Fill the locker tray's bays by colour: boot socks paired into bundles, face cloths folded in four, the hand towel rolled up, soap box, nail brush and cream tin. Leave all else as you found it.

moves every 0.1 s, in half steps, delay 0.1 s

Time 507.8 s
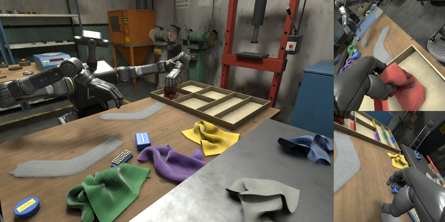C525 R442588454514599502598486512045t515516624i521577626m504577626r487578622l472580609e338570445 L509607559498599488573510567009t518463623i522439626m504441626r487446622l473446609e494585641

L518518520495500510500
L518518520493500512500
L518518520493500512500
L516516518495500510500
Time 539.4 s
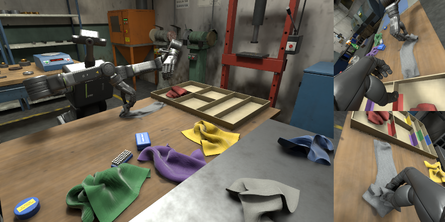C525 R449607501489599498597511522001t515539625i522554627m505555627r487547622l473549610e365566456 L504584551501598481541517590046t514484624i521423625m504423625r488422622l472420609e490579641

R524514501495490515500
R523518502494490516500
R521518503495490515500
R519516504495490515500t504534483
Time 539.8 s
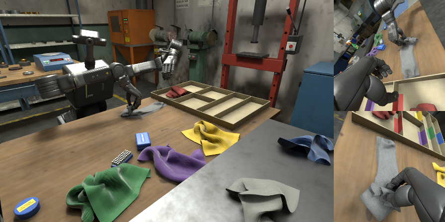C525 R455610501478597494593523528001t515539625i522554627m505555627r487547622l473549610e375567460 L504584551501598481541517590046t514484624i521423625m504423625r488422622l472420609e490579641

R518516502496492512500e541496526
R511510502495494508500e526496519
hold
R497498499500500500500
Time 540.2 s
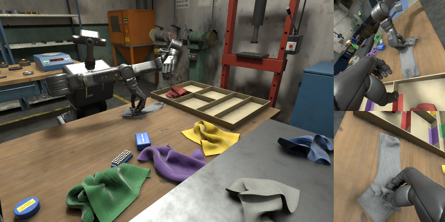C525 R459614501468594489588534533000t515539625i522554627m505555627r487547622l473549610e382566465 L505584551501598481541517590046t514484624i521423625m504423625r488422622l472420609e490579641

R497498499
hold
hold
hold
